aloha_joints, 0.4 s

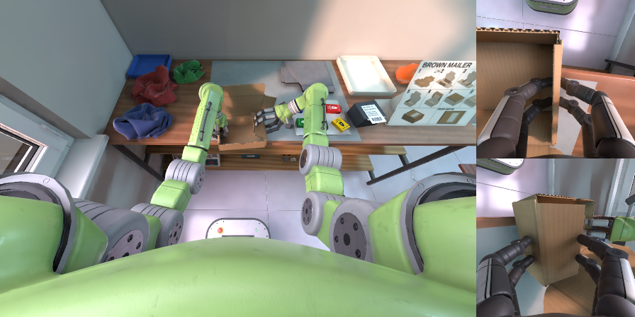R joints 11 21 40 30 95 -131 -52, 584 -115 86, -7 75 -66, -6 65 75, 70, tips 18 -45 147, 18 42 147, -18 42 147, -18 -46 147. L joints -12 11 42 52 49 -132 -24, 564 96 39, 1 0 -100, -10 100 0, 3, tips 18 10 144, 18 -9 144, -18 -9 144, -18 10 144. Torso joints 699. Base. Head 0 64. Camera 95 -1 725, 44 0 -90, 0 -100 0
[-0.205, 0.189, 0.732, 0.914, 0.847, -2.305, -0.425, 0.02, 0.018, 0.010, 0.144, 0.018, -0.009, 0.144, -0.018, -0.009, 0.144, -0.018, 0.010, 0.144, 0.199, 0.367, 0.703, 0.530, 1.666, -2.281, -0.916, 0.56, 0.018, -0.045, 0.147, 0.018, 0.042, 0.147, -0.018, 0.042, 0.147, -0.018, -0.046, 0.147, 0.699, 0.000, 0.000, 0.000, 0.001, 1.116]

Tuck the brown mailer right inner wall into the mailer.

[-0.206, 0.191, 0.720, 0.911, 0.840, -2.294, -0.432, 0.00, 0.018, -0.009, 0.133, 0.018, 0.015, 0.131, -0.018, 0.014, 0.132, -0.018, -0.019, 0.126, 0.180, 0.354, 0.704, 0.563, 1.587, -2.262, -0.916, 0.37, 0.018, -0.034, 0.145, 0.018, 0.027, 0.145, -0.018, 0.027, 0.145, -0.018, -0.032, 0.145, 0.699, 0.000, 0.000, 0.000, 0.001, 1.116]
